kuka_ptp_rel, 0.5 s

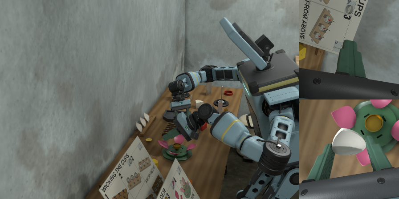R joints 87 48 -75 104 -75 75 -52, 437 -144 165, -19 51 -84, 97 24 -7, 51. L joints 92 75 -63 127 -128 64 -37, 531 333 340, 82 -7 -57, 57 -4 82, 0. Torso joints 472. Base. Camera 516 1651 1096, 6 -91 -40, -100 -5 -2

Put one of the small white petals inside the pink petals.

R: PTP_REL {A1 -2.97, A2 -12.92, A3 -1.37, A4 -13.13, A5 3.98, A6 1.98, A7 -20.89}
R: GRIP(41.7)
L: PTP_REL {A1 -0.05, A2 -0.08, A3 -0.05, A4 0.03, A5 -0.10, A6 0.07, A7 0.08}
